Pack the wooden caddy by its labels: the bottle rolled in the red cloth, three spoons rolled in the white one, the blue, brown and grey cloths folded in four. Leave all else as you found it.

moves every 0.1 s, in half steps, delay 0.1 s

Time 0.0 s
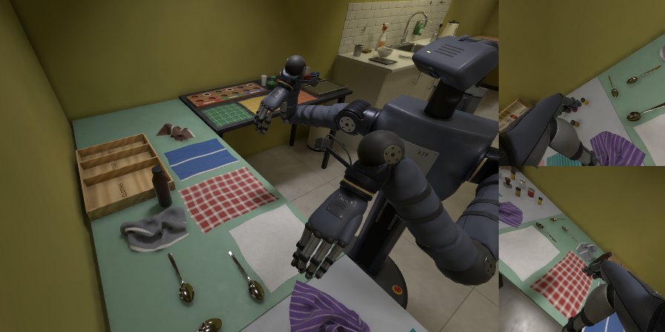C538 R526607458500600500425500434096t515488623i521606624m504606625r487607622l472604602e552624519 L536604325500600500575500566096t515512623i521394624m504394625r487393622l472396602e611609321

hold
R500496500 L500496500
R500484500e500484500 L500484500e500484500
R500470500e500470500 L500470500e500470500
R503458499e500460500 L502458501e500460500
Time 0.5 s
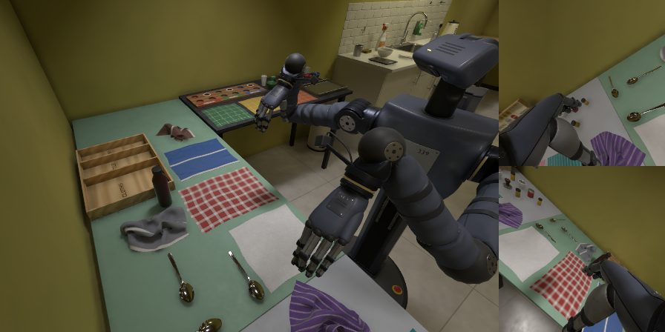C538 R525603458500600500425500434096t515488623i521606624m504606625r487607622l472604602e551620519 L536600325500600500575500566096t515512623i521394624m504394625r487393622l472396602e611606321

R503450499e496450500 L503448499e497452501
R500452500e497454501 L500452500e497454501
R500458500e500458500 L500458500e500458500
R500460500e500460500 L500460500e500460500
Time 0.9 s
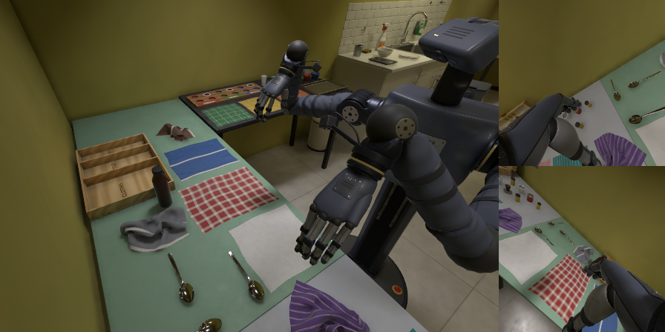C538 R526593458500600500425500434096t515488623i521606624m504606625r487607622l472604602e551610519 L536590326500600500575500566096t515512623i521394624m504394625r487393622l472396602e611595321

R500462500e500462500 L500462500e500462500
R500462500e500464500 L500464500e500464500
R500460500e500462500 L500462500e500462500
R502460501e500460500 L501460498e500460500
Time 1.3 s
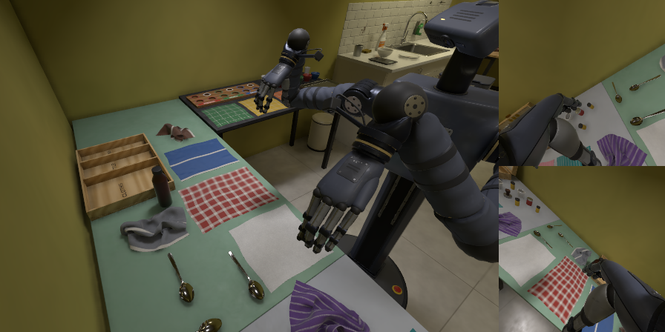C538 R525583458500600500425500434096t515488623i521606624m504606625r487607622l472604602e551601519 L536580325500600500575500566096t515512623i521394624m504394625r487393622l472396602e610587321

R502462501e500462500 L501462498e500462500
R500468500e503466499 L502466501e501466498
R500478500e507476499 L502478501e504474497
R501490498 L500492500
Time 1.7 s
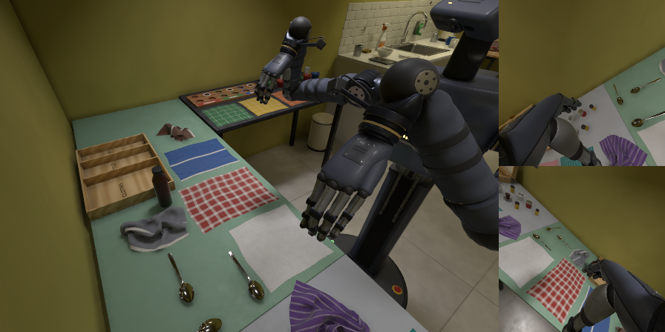C538 R526577458500600500425500434096t515488623i521606624m504606625r487607622l472604602e551594519 L536574325500600500575500566096t515512623i521394624m504394625r487393622l472396602e611579321

hold
hold
L500496500
hold
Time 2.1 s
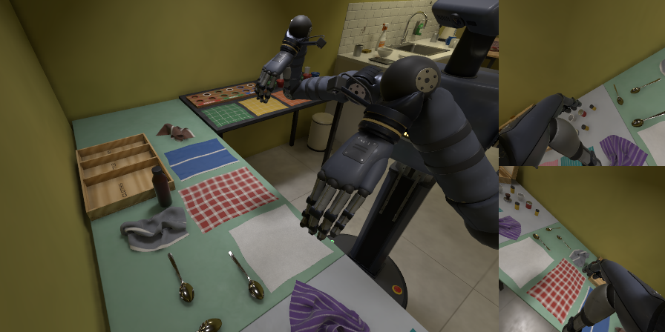C538 R525577458500600500425500434096t515488623i521606624m504606625r487607622l472604602e552594519 L536574325500600500575500566096t515512623i521394624m504394625r487393622l472396602e611579321

hold
B500500496
R500500500 B500500490
B500500483
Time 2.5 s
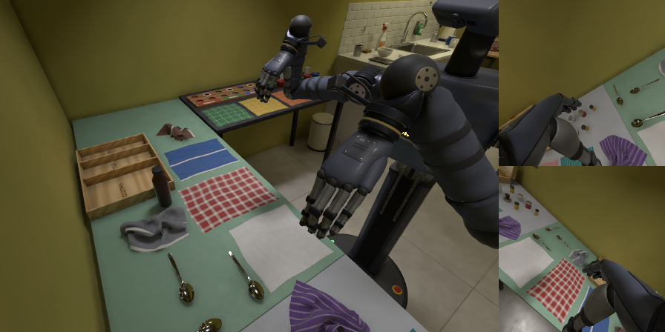C538 R526577459500600500424500435096t515488623i521606624m504606625r487607622l472604602e553594520 L535574327500600500576500565096t515512623i521394624m504394625r487393622l472396602e610579321

B500500476
R501500503 B500500469
L499500502 B500500464
L499500502 B500500458
